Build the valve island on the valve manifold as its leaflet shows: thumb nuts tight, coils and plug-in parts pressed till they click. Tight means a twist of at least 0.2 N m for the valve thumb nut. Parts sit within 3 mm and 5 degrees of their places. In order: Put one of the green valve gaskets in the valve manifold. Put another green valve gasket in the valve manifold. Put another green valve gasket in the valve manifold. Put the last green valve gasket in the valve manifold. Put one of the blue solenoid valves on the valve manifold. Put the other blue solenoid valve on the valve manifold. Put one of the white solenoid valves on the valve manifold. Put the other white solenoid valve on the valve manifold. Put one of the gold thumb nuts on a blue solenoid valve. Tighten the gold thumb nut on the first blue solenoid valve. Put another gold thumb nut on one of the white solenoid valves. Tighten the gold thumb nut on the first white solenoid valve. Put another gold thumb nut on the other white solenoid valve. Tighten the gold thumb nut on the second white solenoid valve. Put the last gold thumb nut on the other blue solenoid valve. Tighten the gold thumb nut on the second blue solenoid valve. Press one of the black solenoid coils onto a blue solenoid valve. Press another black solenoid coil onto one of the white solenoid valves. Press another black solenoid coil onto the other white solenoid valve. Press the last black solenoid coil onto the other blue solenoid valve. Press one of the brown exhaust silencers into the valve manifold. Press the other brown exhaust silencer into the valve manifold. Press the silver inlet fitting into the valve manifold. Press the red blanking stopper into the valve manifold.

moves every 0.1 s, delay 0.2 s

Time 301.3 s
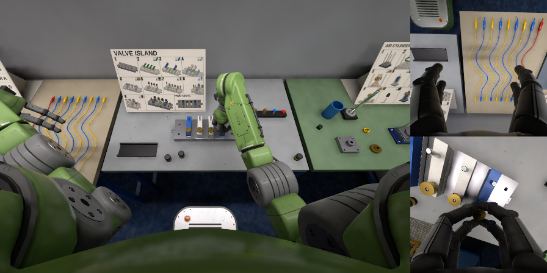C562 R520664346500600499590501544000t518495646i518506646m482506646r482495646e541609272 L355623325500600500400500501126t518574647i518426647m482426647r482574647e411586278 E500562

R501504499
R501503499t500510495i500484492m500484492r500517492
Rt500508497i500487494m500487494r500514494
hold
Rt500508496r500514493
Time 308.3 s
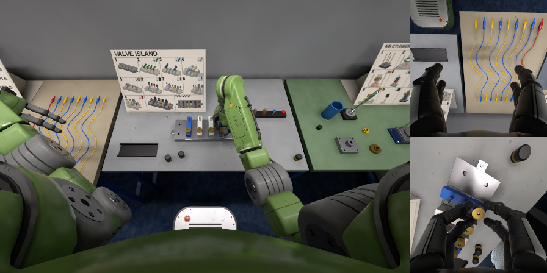C562 R519667346498600500557501418018t519483646i518517646m482517647r482483647e541616273 L355624325500600500400500501126t518574647i518426647m482426647r482574647e412587278 E500562

R501500498500445500500
R502500499500445500500
R501500499501445500500
R501501499501447500500
R501502499500453500500e500498501
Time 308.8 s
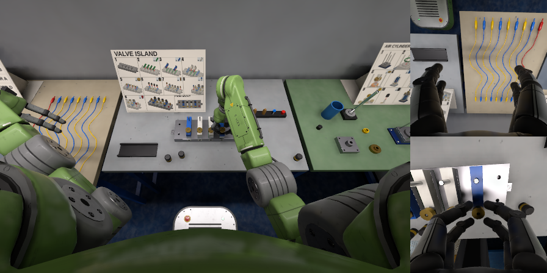C562 R519667346499600499600501498018t519483646i518517646m482517647r482483647e541611272 L355624325500600500400500501126t518574647i518426647m482426647r482574647e411587278 E500562

R501501499500462501500
R501500499500478501500
R501500499500493500500
hold
hold
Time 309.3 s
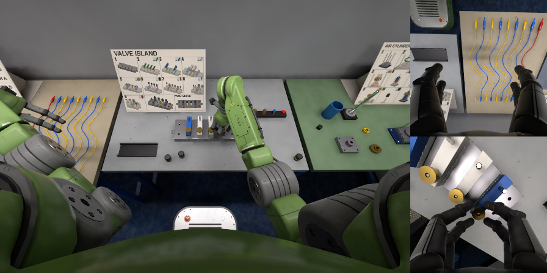C562 R519667346499600498573502568018t519483646i518517646m482517647r482483647e541609272 L355623325500600500400500501126t518574647i518426647m482426647r482574647e411587278 E500562

Rt500502500i500497500m500497500r500503500
Rt500505500i500495500m500495500r500505500
Rm500495500
Rt500505500i500495500m500495500r500505500
Rt500505500i500495500m500495500r500505500
Rt500505500i500495500m500495500r500505500
Rt500505500i500495500m500495500r500505500
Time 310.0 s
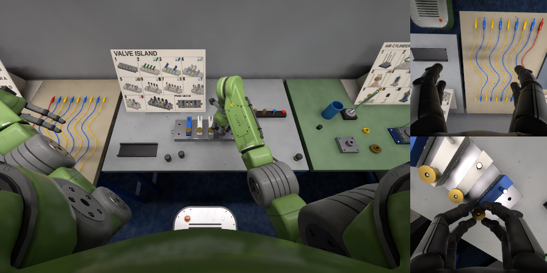C562 R519667346499600498573502568008t519489646i518512647m482512647r482488647e541609272 L355623325500600500400500501126t518574647i518426647m482426647r482574647e411587278 E500562

Rt500501499i500498499m500498499r500502499
Rt500510495i500484493m500485493r500515493
Rt500517491i500475486m500475486r500525486
R501499499t500522488i500468480m500469480r500531480
R501499499500503500500
R501499499500508500500t499520488
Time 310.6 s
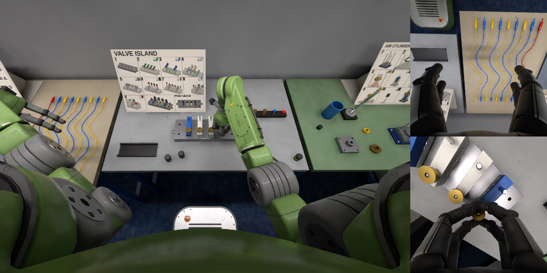C562 R519667346499600498573502568000t519495645i518506646m482505646r482495646e541609272 L355623325500600500400500501126t518574647i518426647m482426647r482574647e411587278 E500562

R501499499500517500500
R501498499501528500500r500527482
R501498498501540500500
R501499498500549500500t500521487i500468479m500470480r500529481
R501499499500552500500t500524485i500465475m500466476r500533477
